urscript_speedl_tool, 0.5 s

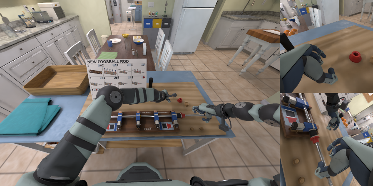R 333 477 260, 0 100 -1, -52 1 85, 24, tips 14 14 91, 14 65 92, 5 36 62, -8 34 55. L 218 537 444, 62 79 1, 2 0 -100, 22, tips 14 -16 90, 14 -63 91, 6 -37 63, -8 -34 56. Base. Camera 1410, 0 74 68, 100 0 0

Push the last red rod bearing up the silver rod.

speedl(in_tool([-0.006, -0.003, 0.003, 0.00, 0.00, 0.00]), a=5) # right
rq_move(178) # right
set_thumb([0.000, 0.000, 0.000]) # right
set_index([0.000, 0.000, 0.000]) # right
set_middle([0.000, 0.000, 0.000]) # right
set_ring([0.000, 0.000, 0.000]) # right
speedl(in_tool([0.004, -0.001, 0.005, 0.00, -0.01, 0.00]), a=5) # left
rq_move(185) # left
set_thumb([0.000, 0.000, 0.000]) # left
set_index([0.000, 0.000, 0.000]) # left
set_middle([0.000, 0.000, 0.000]) # left
set_ring([0.000, 0.000, 0.000]) # left
set_base([0.002, -0.165, 0.008])
